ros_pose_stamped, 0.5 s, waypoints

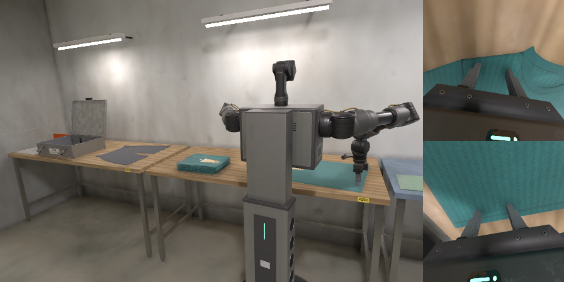R 464 -315 22, 0 0 -100, 100 -2 0, 55. L 478 293 22, 0 0 -100, 100 -2 0, 55. Base. Camera -1199 -413 646, 82 53 -23, 54 -84 -6
right_pose: {position: {x: 0.4636, y: -0.3147, z: 0.0216}, orientation: {x: 0.715, y: 0.699, z: 0.000, w: 0.000}}
right_gripper: {position: 0.0551}
left_pose: {position: {x: 0.4777, y: 0.2934, z: 0.0222}, orientation: {x: 0.715, y: 0.699, z: -0.001, w: 0.000}}
left_gripper: {position: 0.0551}
base: {forward: 0.0000, left: 0.0000, turn_left: 0.000}

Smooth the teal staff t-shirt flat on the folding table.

right_pose: {position: {x: 0.4638, y: -0.3147, z: 0.0149}, orientation: {x: 0.715, y: 0.699, z: 0.000, w: 0.001}}
left_pose: {position: {x: 0.4771, y: 0.2933, z: 0.0152}, orientation: {x: 0.715, y: 0.699, z: -0.001, w: 0.000}}
base: {forward: 0.0000, left: 0.0000, turn_left: -0.001}
